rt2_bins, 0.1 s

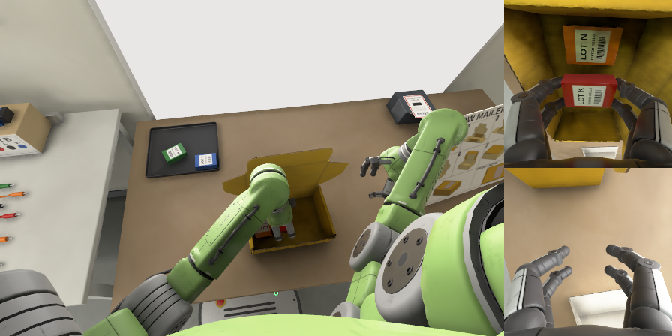R 370 -413 849, 0 17 -99, 100 1 0, 53, tips 18 -34 147, 18 35 146, -18 35 146, -18 -35 147. L 314 -129 799, 1 -21 -98, 100 4 0, 70, tips 19 44 146, 18 -42 146, -18 -42 147, -18 44 147. Base. Camera 98 -11 1508, 49 -7 -87, -13 -99 0

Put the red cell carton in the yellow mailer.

0 128 128 128 128 128 128 148 128 128 128 128 128 128 128 128 128 128 128 128 128 128 123 128 128 128 143 128 128 128 128 128 128 128 128 128 128 128 128 128 128 128
